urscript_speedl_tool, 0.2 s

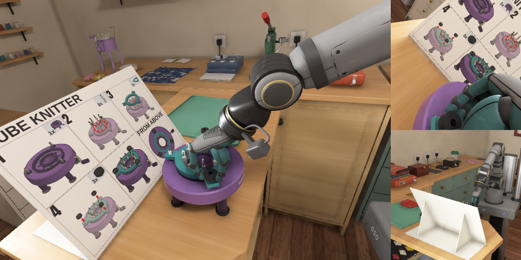R -4 303 326, 0 100 0, -93 0 36, 21, tips 13 22 105, 18 55 106, 4 56 105. Base. Camera 425, -6 52 85, 99 11 0

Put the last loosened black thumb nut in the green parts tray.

speedl(in_tool([-0.002, -0.001, -0.003, 0.01, -0.01, -1.05]), a=5)
rq_move(242)
set_thumb([0.005, 0.036, -0.015])
set_index([-0.004, -0.031, -0.012])
set_middle([0.000, -0.018, -0.008])
set_base([0.000, 0.000, 0.00])
